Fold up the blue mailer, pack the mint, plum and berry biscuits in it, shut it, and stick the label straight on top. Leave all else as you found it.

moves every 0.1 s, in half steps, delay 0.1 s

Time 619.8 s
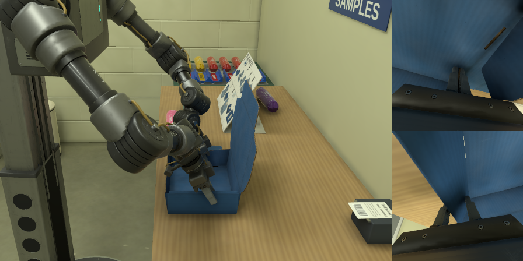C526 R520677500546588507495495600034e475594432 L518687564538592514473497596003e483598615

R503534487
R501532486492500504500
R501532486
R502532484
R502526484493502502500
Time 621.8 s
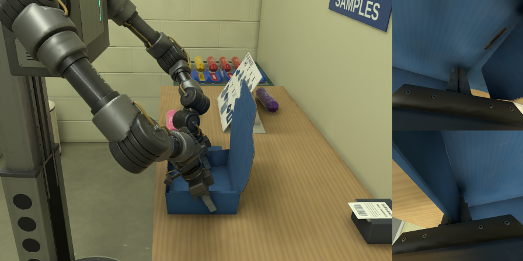C526 R520683497546589502496500600011e476596434 L518687564538591513473497596003e483598616

R502512497
R504520498
R504526498
R504528498
R502532497
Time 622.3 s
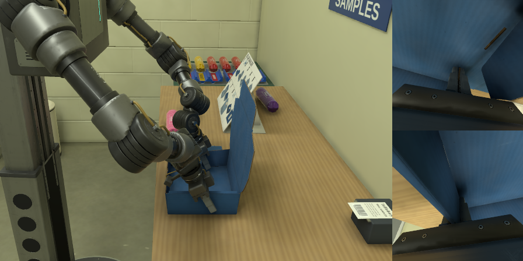C526 R520684497546589502496500600010e475596435 L518687564538591513473497596003e483598616

R504534498
R504536498
R504536498
hold
hold
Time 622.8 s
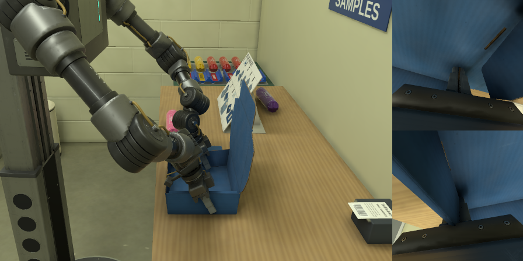C526 R520685497545589501496500600009e475596435 L518687564538591513473498596003e483598616

hold
hold
R506536499
R506540499
hold
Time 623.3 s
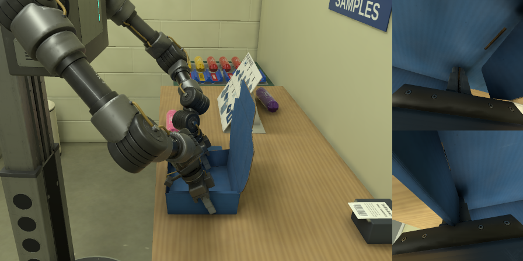C526 R520685497544590501496500600010e475597436 L518687564538591513473498596003e483598616

hold
hold
R506540499501498496500
hold
hold
